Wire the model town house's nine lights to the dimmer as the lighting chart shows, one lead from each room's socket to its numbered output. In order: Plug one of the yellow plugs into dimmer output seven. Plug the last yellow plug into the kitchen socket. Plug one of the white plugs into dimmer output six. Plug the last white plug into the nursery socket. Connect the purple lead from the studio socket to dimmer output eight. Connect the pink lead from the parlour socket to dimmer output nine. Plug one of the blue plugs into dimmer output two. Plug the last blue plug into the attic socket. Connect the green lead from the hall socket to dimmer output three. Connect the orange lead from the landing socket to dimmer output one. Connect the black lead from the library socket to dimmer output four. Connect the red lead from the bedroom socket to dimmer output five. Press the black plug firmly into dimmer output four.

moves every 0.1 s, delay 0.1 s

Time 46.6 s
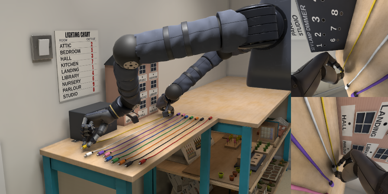C512 R528602630543564563418500557007t515531624i516562626m506544574r490540566l478539559e589523609 L446599512461570440584501446000t515464624i516443626m506456565r490458558l479459553e489515464

R500500500
hold
hold
R501500500
hold
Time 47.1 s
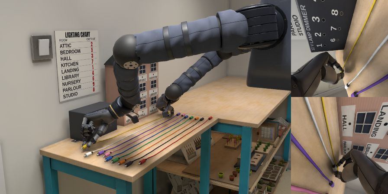C512 R528602630543564563418500557007t515531624i516562626m506544574r490540566l478539559e589523609 L446599512461570440584501446000t515464624i516443626m506456565r490458558l479459553e489515464

hold
Rt500504500i500495500
Rt500505500i501494500
Rt500505500i501493500
Ri501493500
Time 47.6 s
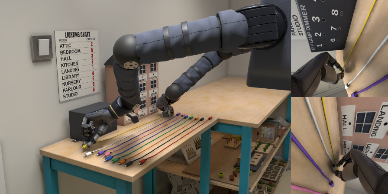C512 R528602630543564563418500557002t515534625i516559626m506544574r490540566l478539559e589523609 L446599512461570440584501446000t515464624i516443626m506456565r490458558l479459553e489515464

Rt500504499i501494498
Rt501508497i502491496m500500497r500500498l501500498
Rt501511496i502490495r500500497
Ri502489495m500500497l501501497
Rm500500497r500500497
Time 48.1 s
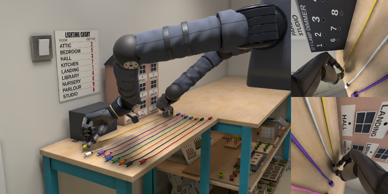C512 R528602630543564563418500557000t515536624i516557626m506544572r490540563l479539558e589523609 L446599512461570440584501446000t515464624i516443626m506456565r490458558l479459553e489515464

Rt501506498i501492497m500500497r500500497l500500498
Rt501504499i501495499m500500497r500500497l500500498
Rm500500497r500501498l500500498
hold
Rt501506498i501494498l500501499
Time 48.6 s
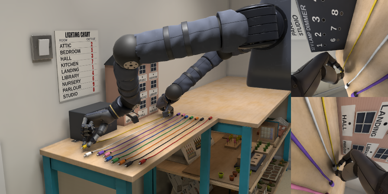C512 R528602630543564563418500557001t515535624i516557626m506544567r490541560l479540554e589523609 L446599512461570440584501446000t515464624i516443626m506456565r490458558l479459553e489515464

Rt501507498i501493498m500500499r499501499 L500501500
Rt501508497i501492497m500501498r499501498l500501499 L500504500
Rt501509497i501491497l500501498 L500506500
Rt501510497i501490496m500501498r500501498 L501506500
Rt501507499i501493498 L501504500
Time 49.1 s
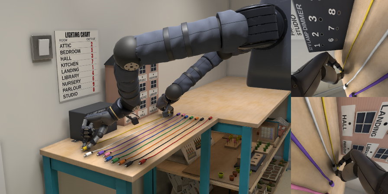C512 R528602630543564563418500557001t515535624i516557625m507545565r490542558l478542552e589523609 L446601512461570440584500446000t515464624i516443626m506456565r490458558l479459553e489516464

Rt501504499i500496499m500499500r500501500l500499500
Rm500499502r500500501l501499501
Ri501495499r500499502l501499502
Rm500500502
hold
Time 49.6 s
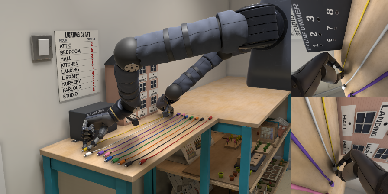C512 R528602630543564563418500557001t515534624i516557626m507544566r490542559l479541553e589523609 L446601512461570440584501446000t515464624i516443626m506456565r490458558l479459553e489516464

Rt502506499i501494498
Rt502507498i501493497m500500499 L500500501
Rt501509498i501492497m500500498r500501499l500501499
Rt501508498i501494498r500501498
Rt501505499i501496499r500500499
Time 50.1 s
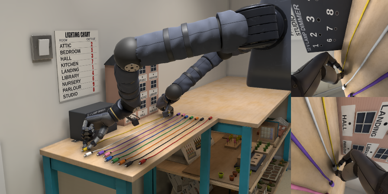C512 R528602630543564563418500557001t515535624i516557625m507544566r490542559l479541553e589523609 L446601512461570440584501446000t515464624i516443626m506456565r490458558l479459553e489516465

Rm500500501r500499501l500499501
hold
Rt501506498i500494498 Lt502494499i501505499
Rt502507498i501493498 Lt500498500i500502500
Ri501494498m500500499r500501499l500501499 L500499500t500501500i500499500
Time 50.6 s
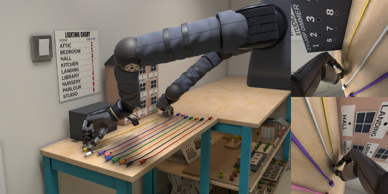C512 R528602630543564563418500557001t515535624i516557626m507544566r490541559l478540554e589523609 L446601512461570440584501446000t515464624i516443626m506456565r490458558l479459553e489516465

Rt501505499i500495499m500499500l501500500 L500499500500500499500t500502499i500498499
Rr499500500 Lt500503499i500497499
Ri501495499m500500501r500499501 L500500500499500500500t500504500i500496500
Ri501495498 L500500500499499500500t500502500i499496500m500500502r500500502l500501501
L500500499498498501500m500502504r500501505l500500503
